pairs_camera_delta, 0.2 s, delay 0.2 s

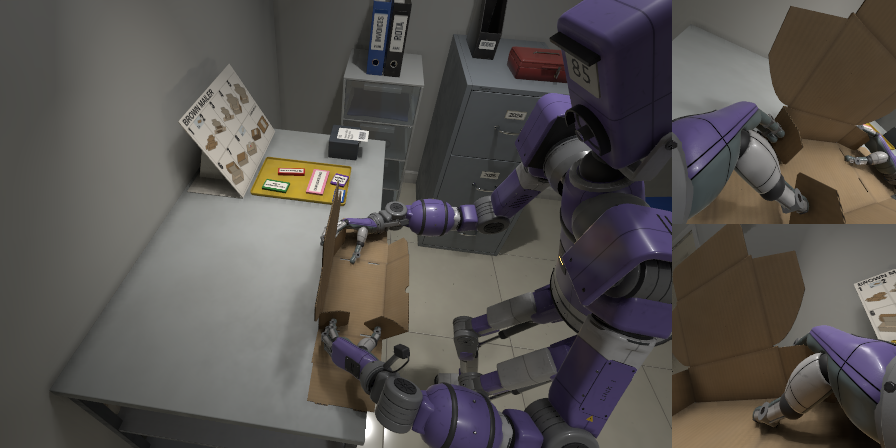R 11 76 1020, -49 82 -29, -78 -56 -28, 79, tips 27 5 125, 21 101 125, 4 96 125, -13 93 122. L 43 238 829, 18 -26 95, 98 10 -16, 86, tips 15 4 124, 20 -97 125, 4 -97 125, -13 -98 122. Base. Camera 805, 4 -70 -71

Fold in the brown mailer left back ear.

R: position x=+1 y=+9 z=+6 rotation rx=+0.5 ry=+0.1 rz=-0.1 grip=+8 thumb thumb_x=-13 thumb_y=-9 thumb_z=-1 index index_x=+0 index_y=+0 index_z=+0 middle middle_x=+0 middle_y=-1 middle_z=+0 ring ring_x=+0 ring_y=+0 ring_z=+0 | L: position x=+1 y=-42 z=+43 rotation rx=+2.7 ry=-9.5 rz=+6.0 grip=-1 thumb thumb_x=+0 thumb_y=+0 thumb_z=+0 index index_x=+2 index_y=+2 index_z=+0 middle middle_x=+0 middle_y=+0 middle_z=+0 ring ring_x=+0 ring_y=+0 ring_z=+0 | base forward=+0 left=+0 turn_left=+0.0
